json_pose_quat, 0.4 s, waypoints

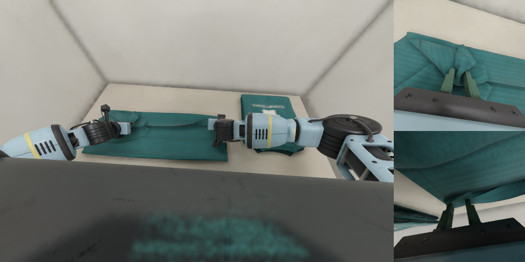R 549 -78 828, 71 0 -71, 0 100 0, 28. L 496 366 835, 69 1 -72, 1 -100 0, 23. Base. Camera 140 5 1374, 53 4 -85, 7 -100 0
{"right": {"position": [0.549, -0.078, 0.828], "rotation": [0.382, -0.001, 0.924, 0.002], "gripper": 0.028}, "left": {"position": [0.496, 0.366, 0.835], "rotation": [0.003, -0.927, -0.002, -0.375], "gripper": 0.023}, "base": [0.000, 0.000, 0.000]}

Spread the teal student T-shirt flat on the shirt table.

{"right": {"position": [0.548, -0.086, 0.829], "gripper": 0.044}, "left": {"position": [0.495, 0.366, 0.835], "gripper": 0.046}}
